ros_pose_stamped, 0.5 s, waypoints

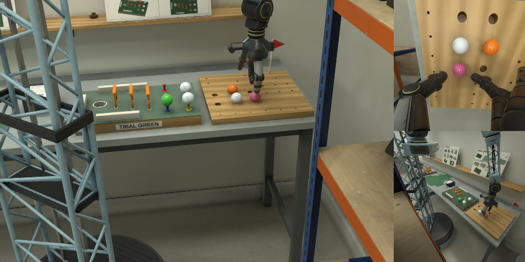R 649 -302 76, -1 1 -100, 78 63 0, 54, tips 0 -40 176, 30 124 157, 0 37 178, -30 125 157. Base. Camera -860 -1033 832, 73 48 -50, 53 -85 -3
pose: {position: {x: 0.6491, y: -0.3024, z: 0.0759}, orientation: {x: -0.430, y: -0.903, z: -0.001, w: 0.005}}
gripper: {position: 0.0535}
thumb: {thumb_x: 0.0000, thumb_y: -0.0396, thumb_z: 0.1756}
index: {index_x: 0.0303, index_y: 0.1243, index_z: 0.1571}
middle: {middle_x: 0.0000, middle_y: 0.0373, middle_z: 0.1778}
ring: {ring_x: -0.0303, ring_y: 0.1249, ring_z: 0.1568}
base: {forward: 0.0000, left: 0.0000, turn_left: 0.000}

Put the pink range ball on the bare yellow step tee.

pose: {position: {x: 0.6524, y: -0.3057, z: 0.0417}, orientation: {x: -0.430, y: -0.903, z: -0.001, w: 0.000}}
gripper: {position: 0.0539}
thumb: {thumb_x: 0.0000, thumb_y: -0.0392, thumb_z: 0.1756}
index: {index_x: 0.0303, index_y: 0.1246, index_z: 0.1569}
middle: {middle_x: 0.0000, middle_y: 0.0374, middle_z: 0.1777}
ring: {ring_x: -0.0303, ring_y: 0.1250, ring_z: 0.1571}
base: {forward: -0.0001, left: 0.0000, turn_left: 0.000}
